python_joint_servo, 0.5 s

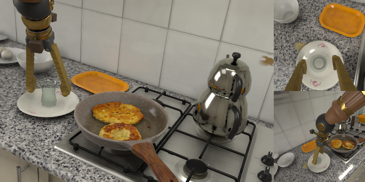R joints 20 21 107 0 33 0, 837 -290 975, 32 -11 -94, -34 -94 0, 92. Camera -90 -250 1444, 84 -32 -45, -30 -95 11
arm.servo_j([0.341, 0.364, 1.862, -0.004, 0.572, 0.005])
arm.gripper.move(0.092)

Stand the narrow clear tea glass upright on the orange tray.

arm.servo_j([0.339, 0.379, 1.875, -0.005, 0.542, 0.007])
